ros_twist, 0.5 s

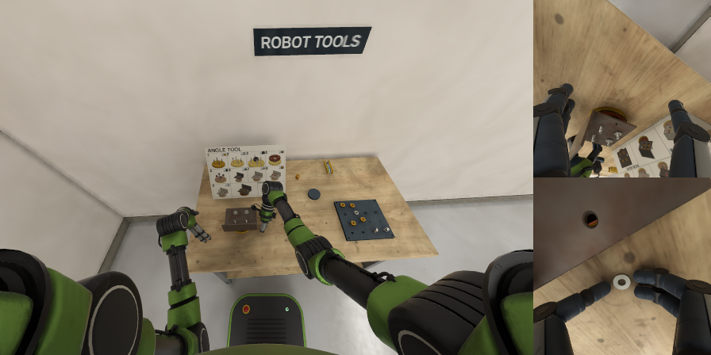R 499 0 -1, -1 0 -100, 94 -35 -1, 27, tips 0 -22 128, 12 22 130, -12 22 130. L 446 306 97, 13 -22 -97, 86 50 0, 126, tips 0 75 145, 12 -74 147, -12 -74 147. Base. Head 0 52. Camera 107 1 887, 62 0 -78, 0 -100 0

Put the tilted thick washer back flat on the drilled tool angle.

right_twist: {linear: {x: 0.000, y: 0.000, z: 0.000}, angular: {x: 0.00, y: 0.00, z: 0.00}}
right_gripper: {position: 0.017}
right_thumb: {thumb_x: 0.000, thumb_y: 0.014, thumb_z: -0.001}
right_index: {index_x: 0.000, index_y: -0.013, index_z: 0.000}
right_middle: {middle_x: 0.000, middle_y: -0.013, middle_z: -0.001}
left_twist: {linear: {x: 0.000, y: 0.000, z: 0.000}, angular: {x: 0.00, y: 0.00, z: 0.00}}
left_gripper: {position: 0.126}
left_thumb: {thumb_x: 0.000, thumb_y: 0.000, thumb_z: 0.000}
left_index: {index_x: 0.000, index_y: 0.000, index_z: 0.000}
left_middle: {middle_x: 0.000, middle_y: 0.000, middle_z: 0.000}
cmd_vel: {linear: {x: 0.000, y: 0.000}, angular: {z: 0.000}}
head: {pan: 0.00, tilt: 0.00}
